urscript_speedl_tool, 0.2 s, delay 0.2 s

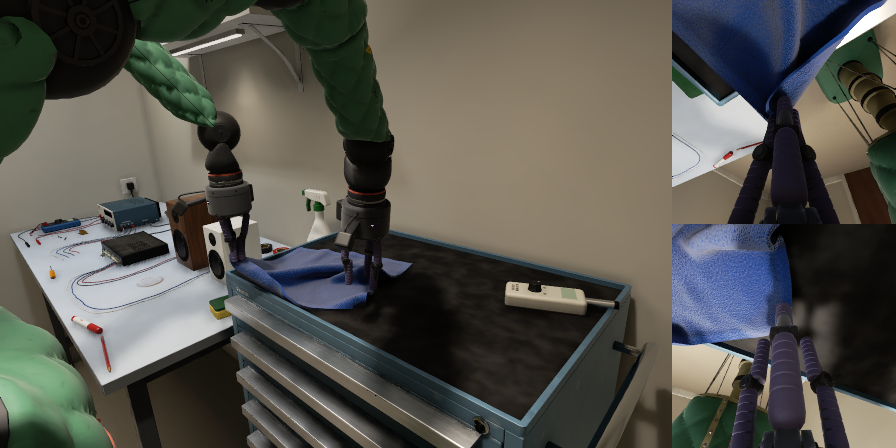R 29 313 679, -8 99 10, 99 6 15, 39. L -219 288 768, 0 100 0, 62 0 -79, 5. Camera 1331, -2 29 96, 100 7 0

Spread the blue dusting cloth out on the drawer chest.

speedl(in_tool([-0.012, -0.007, 0.057, -0.01, 0.00, 0.13]), a=5) # right
rq_move(158) # right
speedl(in_tool([0.003, 0.000, 0.004, 0.00, 0.00, 0.00]), a=5) # left
rq_move(255) # left
